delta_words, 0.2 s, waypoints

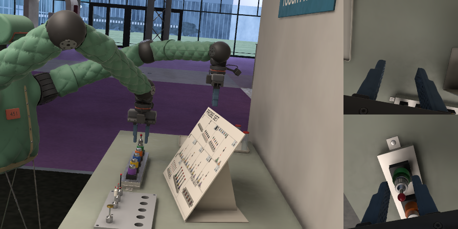R -91 449 1766, 0 100 0, 100 0 -8, 34. L 202 283 1834, 0 100 0, -4 0 -100, 46. Base. Camera 1375, 1 19 98, 100 -8 0

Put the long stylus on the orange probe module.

R right 1 up 13 ccw 4 L right 0
